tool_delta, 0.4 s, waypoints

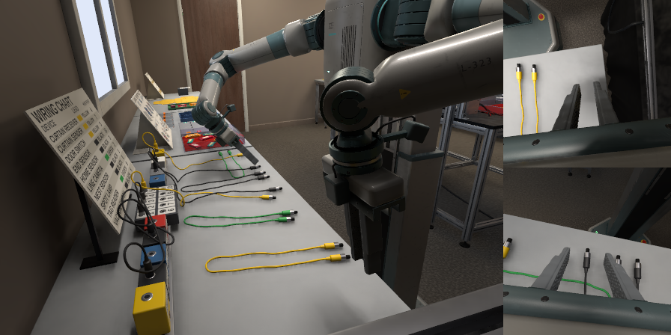R -23 399 1131, 61 77 22, 33 0 -94, 64. L 164 320 400, 16 99 5, 26 0 -96, 24. Base. Camera 447, -2 36 93, 100 6 0

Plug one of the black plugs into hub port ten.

R491502510502500498461 L500500500 B500500500
